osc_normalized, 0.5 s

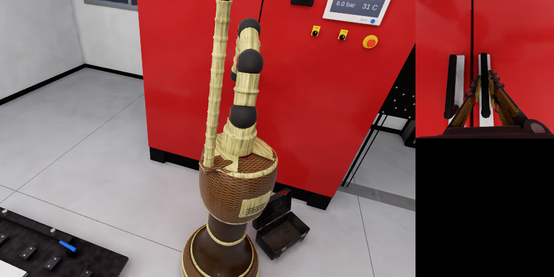R 672 -432 1101, 62 -62 -48, 71 71 0, 18. Camera -766 622 1817, 71 -40 -58, -44 -89 7

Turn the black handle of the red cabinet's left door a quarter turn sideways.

[0.080, 0.083, 0.016, 0.324, -0.326, 0.000, 1.00]
